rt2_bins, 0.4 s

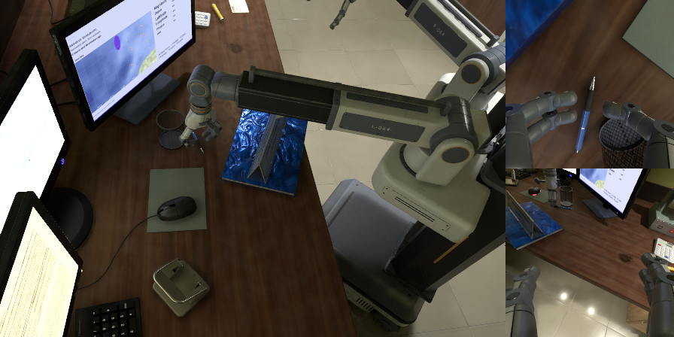R 602 -146 235, 39 75 -54, 92 -33 20, 126, tips 0 -75 146, 12 74 147, -12 74 147. L 634 447 25, 4 1 -100, 28 96 2, 28, tips 0 23 129, 12 -22 130, -12 -22 131. Camera 110 1001 919, 30 -52 -80, -79 -60 10

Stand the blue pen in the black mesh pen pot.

0 128 128 128 128 128 128 0 128 128 128 128 128 128 128 128 128 130 129 121 128 128 128 206 128 127 128 128 130 128 128 130 128
